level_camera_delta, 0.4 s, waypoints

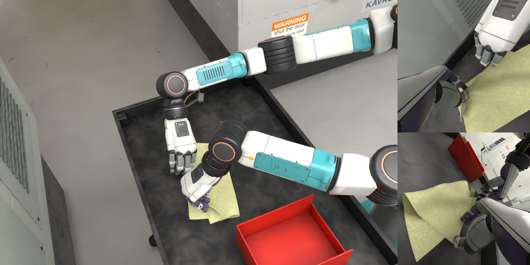R -109 835 636, -22 97 -13, 40 -3 -92, 36, tips 15 22 122, 21 73 123, 4 73 123, -13 73 119, -28 75 108. L -47 810 512, 21 98 3, 96 -21 16, 0, tips 16 -52 120, 22 -66 123, 4 -45 122, -13 -51 119, -28 -53 107. Camera 1698, -6 74 67, 100 8 0

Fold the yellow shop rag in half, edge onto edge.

R500502499500500500501t500500500i500499500m500500500r500500500l500500500 Lt501483491i499512497m500503498r500500500l500500500
